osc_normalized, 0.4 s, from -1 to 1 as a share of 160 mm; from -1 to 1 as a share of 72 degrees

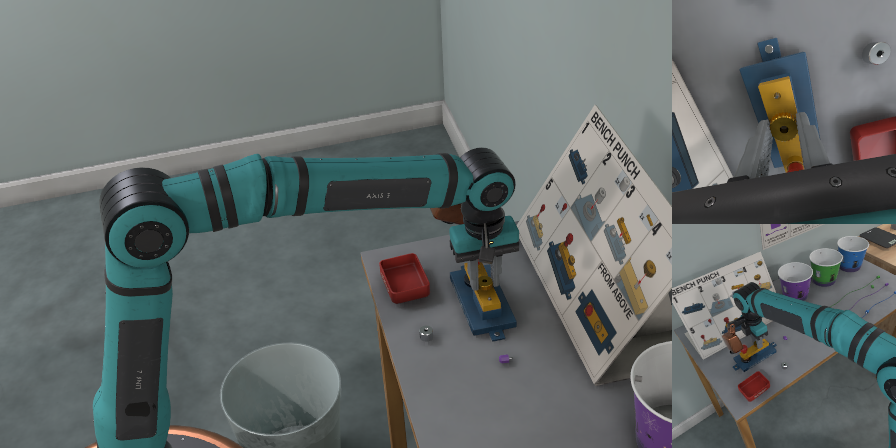R 649 356 71, 0 0 -100, -91 -41 0, 27. Camera 828 -880 1228, -26 73 -63, 96 25 -11

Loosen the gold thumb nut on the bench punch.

[0.002, 0.000, 0.001, 0.001, 0.001, 0.670, 1.00]
